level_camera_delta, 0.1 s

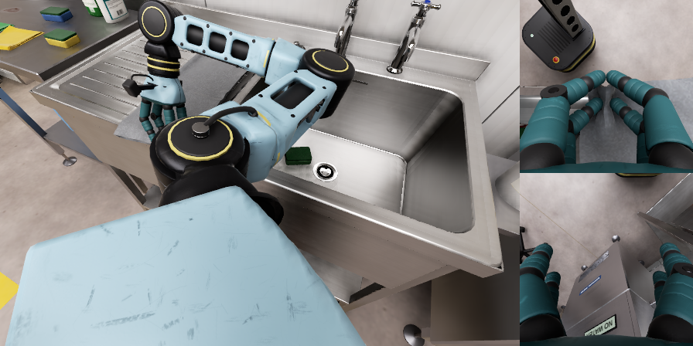R 426 269 -177, 0 100 0, -34 0 94, 112, tips 19 -66 131, 19 66 131, -19 66 131, -19 -66 131. L -220 374 380, -20 89 -42, -91 0 42, 0, tips 19 7 131, 19 -9 131, -19 -12 132, -19 12 132. Camera 1302, 0 80 60, 100 0 0

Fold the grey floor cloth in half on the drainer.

R500500501t500500500i500500500m500500500r500500500 L500498499500500500500t500495500i500505500m500502499r500498499
